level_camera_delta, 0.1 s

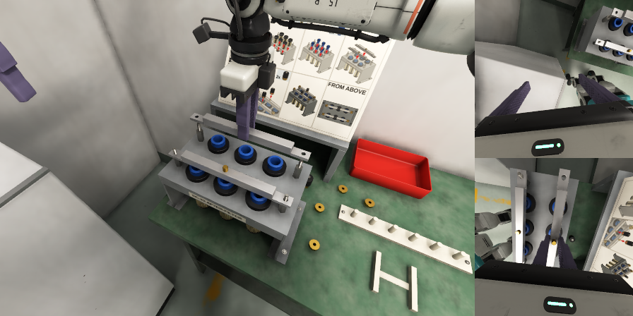R 21 331 369, 0 100 0, 46 0 89, 22. L -371 167 273, 0 100 0, 100 0 -5, 128. Base. Head 3 49. Camera 594, 0 76 65, 100 0 0

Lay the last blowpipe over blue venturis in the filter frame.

R501502500500500500478 L500500500 E501500
